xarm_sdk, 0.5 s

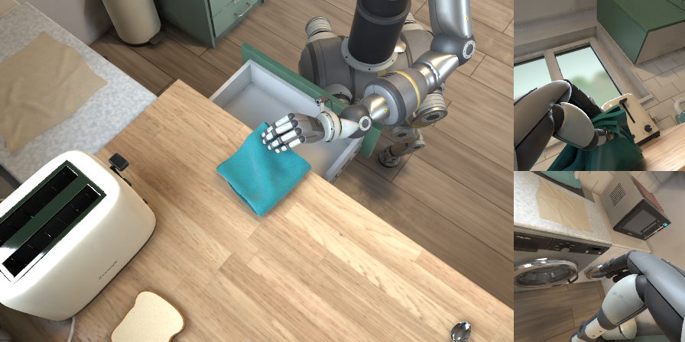R 550 23 1115, 1 0 -100, 100 0 1, 81, tips 13 -10 103, 18 89 104, 3 89 105, -11 90 102, -24 88 86. L 446 546 978, 92 17 -34, -31 -18 -93, 6, tips 12 -27 105, 17 -45 106, 3 -45 106, -11 -40 102, -23 -40 92. Camera 481 965 1696, -1 -43 -90, -99 9 -4
right.set_servo_cartesian([550.0, 22.6, 1114.8, 179.7, -0.1, 90.0])
right.set_gripper_position(850)
right.move_thumb(12.5, -10.3, 103.3)
right.move_index(17.7, 89.0, 104.3)
right.move_middle(3.3, 89.5, 105.3)
right.move_ring(-10.5, 89.9, 102.2)
right.move_little(-23.7, 87.8, 85.8)
left.set_servo_cartesian([446.0, 545.8, 977.9, -109.9, -6.7, -76.9])
left.set_gripper_position(61)
left.move_thumb(12.5, -26.6, 105.0)
left.move_index(16.5, -45.3, 105.8)
left.move_middle(3.3, -44.7, 106.4)
left.move_ring(-10.5, -39.5, 102.2)
left.move_little(-23.0, -39.8, 91.9)

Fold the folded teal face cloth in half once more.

right.set_servo_cartesian([550.2, 22.6, 1114.7, 179.7, -0.1, 90.0])
left.set_servo_cartesian([444.1, 522.5, 962.4, -114.0, 9.3, -80.0])
left.set_gripper_position(0)
left.move_thumb(14.2, -45.1, 98.7)
left.move_index(16.4, -35.2, 101.8)
left.move_middle(4.0, -38.2, 103.3)
left.move_ring(-10.3, -38.8, 102.1)
left.move_little(-23.0, -40.0, 91.9)
